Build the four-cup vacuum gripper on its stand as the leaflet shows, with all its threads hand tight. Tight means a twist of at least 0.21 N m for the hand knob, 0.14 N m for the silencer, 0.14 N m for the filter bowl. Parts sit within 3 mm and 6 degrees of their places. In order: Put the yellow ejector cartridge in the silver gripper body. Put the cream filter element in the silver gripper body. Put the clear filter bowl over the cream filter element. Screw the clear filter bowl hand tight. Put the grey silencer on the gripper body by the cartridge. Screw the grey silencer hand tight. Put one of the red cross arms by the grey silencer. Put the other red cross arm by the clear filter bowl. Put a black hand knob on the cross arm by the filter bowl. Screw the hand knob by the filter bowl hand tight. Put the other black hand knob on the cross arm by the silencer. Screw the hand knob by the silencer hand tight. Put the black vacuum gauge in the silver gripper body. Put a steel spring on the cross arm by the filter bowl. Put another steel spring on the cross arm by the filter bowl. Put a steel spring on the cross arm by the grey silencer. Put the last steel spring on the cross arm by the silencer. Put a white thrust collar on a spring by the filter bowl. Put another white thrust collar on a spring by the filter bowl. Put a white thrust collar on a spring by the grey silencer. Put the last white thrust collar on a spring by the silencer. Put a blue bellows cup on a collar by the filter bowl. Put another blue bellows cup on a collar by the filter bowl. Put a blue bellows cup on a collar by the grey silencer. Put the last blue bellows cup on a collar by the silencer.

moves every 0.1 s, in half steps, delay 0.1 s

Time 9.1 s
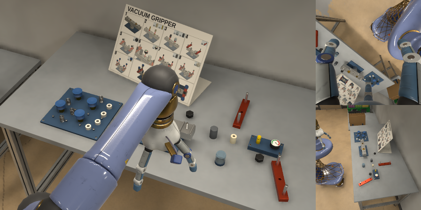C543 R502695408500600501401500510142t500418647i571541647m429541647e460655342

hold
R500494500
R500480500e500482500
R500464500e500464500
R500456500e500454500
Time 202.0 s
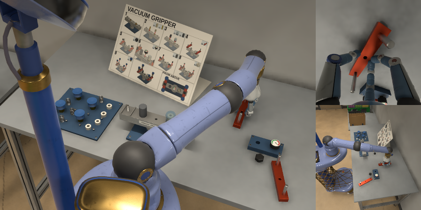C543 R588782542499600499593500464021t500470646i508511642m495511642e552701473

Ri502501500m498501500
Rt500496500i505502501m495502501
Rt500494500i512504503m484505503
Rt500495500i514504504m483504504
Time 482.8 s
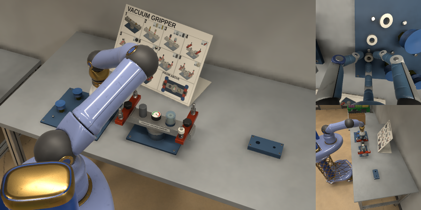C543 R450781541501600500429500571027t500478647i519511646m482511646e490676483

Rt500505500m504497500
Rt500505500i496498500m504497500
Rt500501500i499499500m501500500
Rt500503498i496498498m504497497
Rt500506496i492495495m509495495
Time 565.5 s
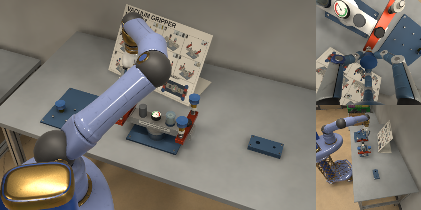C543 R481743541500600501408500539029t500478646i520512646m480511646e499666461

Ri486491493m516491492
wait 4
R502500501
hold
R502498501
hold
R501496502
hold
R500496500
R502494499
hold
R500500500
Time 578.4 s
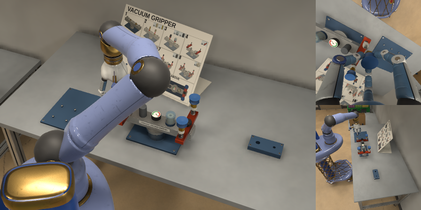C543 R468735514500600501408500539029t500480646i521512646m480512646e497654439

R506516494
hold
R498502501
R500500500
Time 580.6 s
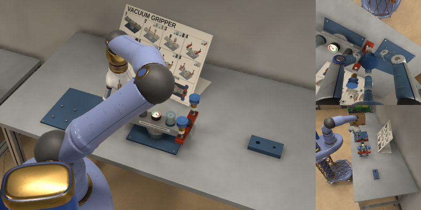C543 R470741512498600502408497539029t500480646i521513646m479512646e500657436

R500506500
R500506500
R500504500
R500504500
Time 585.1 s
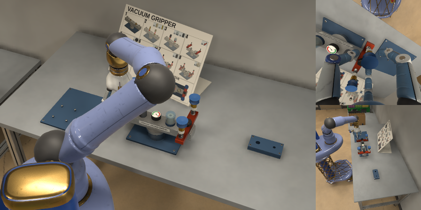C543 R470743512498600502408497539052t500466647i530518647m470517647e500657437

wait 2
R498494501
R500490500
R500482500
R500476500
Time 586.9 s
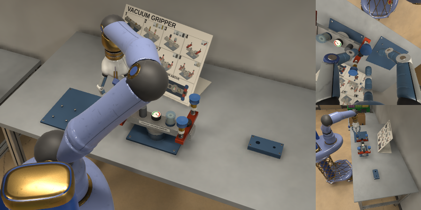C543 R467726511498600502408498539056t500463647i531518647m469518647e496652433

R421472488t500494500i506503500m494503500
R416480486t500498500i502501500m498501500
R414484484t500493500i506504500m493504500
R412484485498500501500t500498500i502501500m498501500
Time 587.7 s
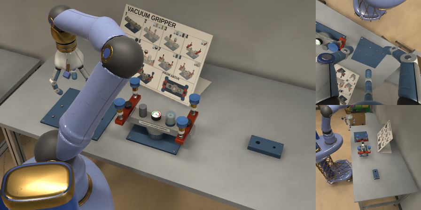C543 R432717506501600501408500539083t500450647i542525647m458525647e481641440

R450492492e475488514
R471494494e486494508
R489496497e495498504
Re499500502
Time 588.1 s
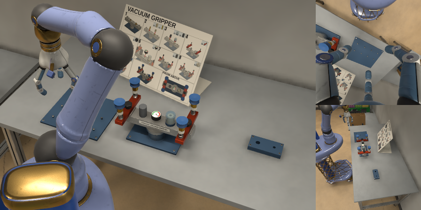C543 R423715505501600501408500539089t500447647i545527647m454526647e476638443

R500500500
hold
hold
hold
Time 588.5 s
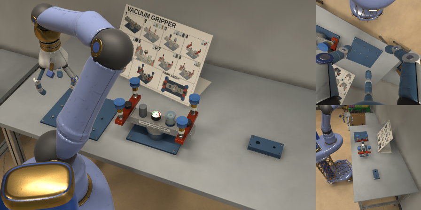C543 R422715505500600501408500539089t500447647i545527647m454526647e476637443

hold
hold
hold
hold
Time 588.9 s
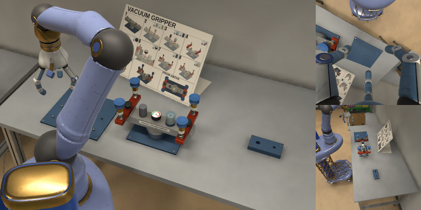C543 R422715505500600501408500539089t500447647i545527647m454526647e476637443

hold
hold
hold
hold
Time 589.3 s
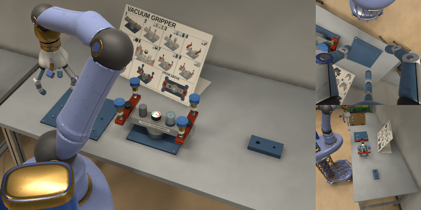C543 R422715505500600501408500539089t500447647i545527647m454526647e476638443

done
